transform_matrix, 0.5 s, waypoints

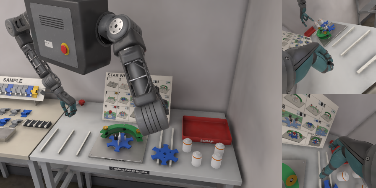R 299 -239 142, 1 0 -100, 100 -3 1, 96, tips 15 -9 124, 23 103 125, 6 104 125, -10 40 66. L 88 250 72, 0 0 -100, -30 95 0, 10, tips 15 -34 124, 24 -58 126, 6 -59 125, -10 -40 60. Base. Camera -622 -822 860, 70 53 -48, 60 -80 0
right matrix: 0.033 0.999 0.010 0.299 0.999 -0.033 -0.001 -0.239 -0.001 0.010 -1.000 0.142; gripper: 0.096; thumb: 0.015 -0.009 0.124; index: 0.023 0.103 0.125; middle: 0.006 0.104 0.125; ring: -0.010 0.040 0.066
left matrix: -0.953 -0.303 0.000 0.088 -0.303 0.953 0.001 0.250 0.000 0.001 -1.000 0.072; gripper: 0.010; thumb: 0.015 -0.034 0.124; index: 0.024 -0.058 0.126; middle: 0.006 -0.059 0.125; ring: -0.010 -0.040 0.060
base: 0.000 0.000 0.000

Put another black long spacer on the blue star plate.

right matrix: 0.033 0.999 0.010 0.299 0.999 -0.033 -0.002 -0.240 -0.001 0.010 -1.000 0.142; ring: -0.010 0.040 0.065
left matrix: -0.966 -0.260 -0.004 0.105 -0.260 0.966 -0.005 0.148 0.005 -0.004 -1.000 0.119; gripper: 0.000; thumb: 0.017 -0.045 0.121; index: 0.023 -0.051 0.124; middle: 0.006 -0.053 0.123; ring: -0.010 -0.042 0.056
